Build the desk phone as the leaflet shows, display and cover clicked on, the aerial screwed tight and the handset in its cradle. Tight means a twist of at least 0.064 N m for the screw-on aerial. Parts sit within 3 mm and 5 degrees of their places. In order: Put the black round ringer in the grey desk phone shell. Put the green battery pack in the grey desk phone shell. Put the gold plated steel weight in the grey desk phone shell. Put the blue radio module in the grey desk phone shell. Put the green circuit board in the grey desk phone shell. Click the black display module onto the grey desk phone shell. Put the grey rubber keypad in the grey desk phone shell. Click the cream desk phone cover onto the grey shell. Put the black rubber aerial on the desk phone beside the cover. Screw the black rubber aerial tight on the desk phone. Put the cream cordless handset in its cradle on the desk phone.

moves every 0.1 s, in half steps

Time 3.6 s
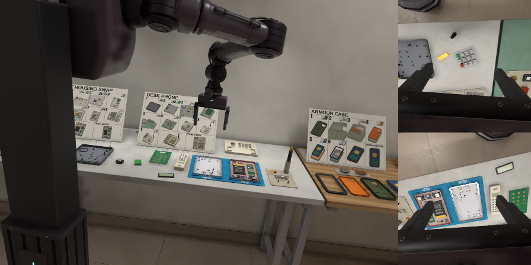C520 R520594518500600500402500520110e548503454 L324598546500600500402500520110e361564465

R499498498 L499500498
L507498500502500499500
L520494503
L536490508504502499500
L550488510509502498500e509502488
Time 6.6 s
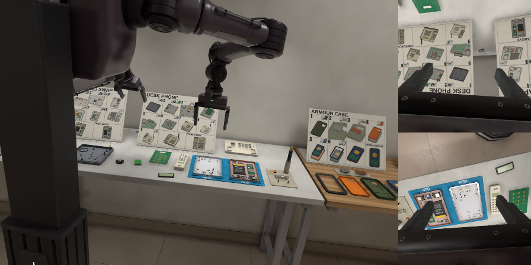C520 R520594518500600500402500520110e548503454 L432587581517582555404500529110e380561474

L568494532515502496500e531484529
L568494532515502496500e517484537
L567494533514502495500e509482543
L559496529512500496500e509480543
L548496524509500496500e515480534
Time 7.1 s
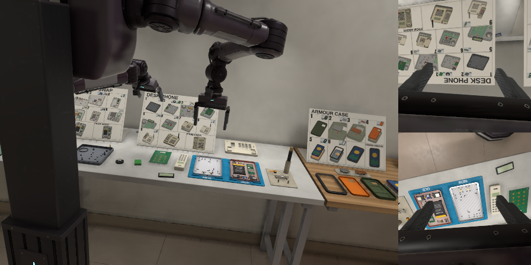C520 R520594518500600500402500520110e548503454 L451586590519574564404500529110e384557483

L535496517508502497500
L523496511
L511498504
R498498497 L500498500502500499500
hold
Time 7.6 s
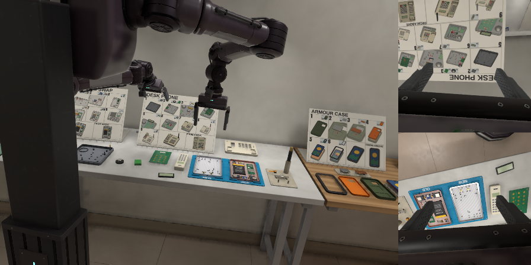C520 R520594518500600500402500520110e548503454 L455586592521572566405500530110e387555486

hold
hold
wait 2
L495496496
hold
hold
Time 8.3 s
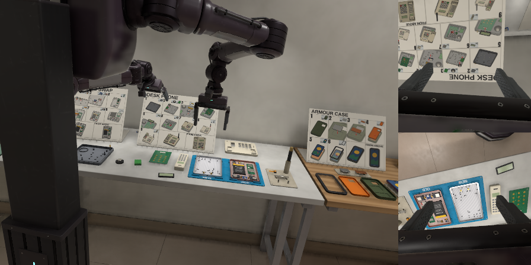C520 R520594518500600500402500520110e548503454 L455586592521572566405500530110e387555486

hold
L491506492496500501500
L486516481494498502500
L477528469490496503500
L470536460484496505500
L465540453479496505500
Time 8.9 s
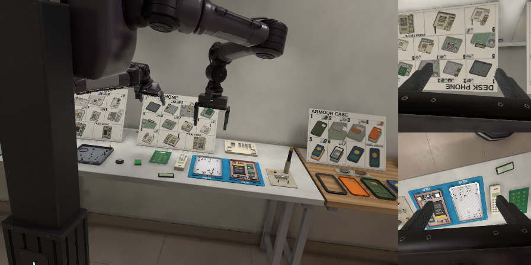C520 R520594518500600500402500520110e548503454 L451592586518578560404500528110e385557483

L465544449479496505500
L465544449479496505500
L466546451479496505500
L471538457481496504500
L477530465484496505500
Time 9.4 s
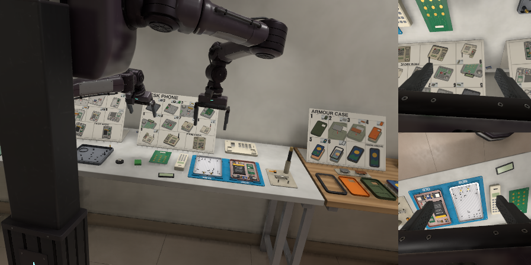C520 R520594518500600500402500520110e548503454 L442604573511589545403500524110e381560477

L484520475490498503500
L490514483493500500500
L493506490
hold
hold
hold
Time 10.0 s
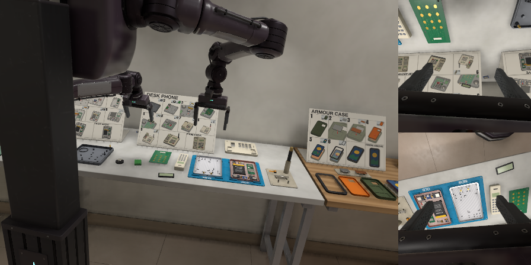C520 R520594518500600500402500520110e548503454 L440608570510591539403500524110e381560476

L491504492498498501500
L485514484494496502500
L479524471487496502500
L471530461484494502500
L467536455481494501500
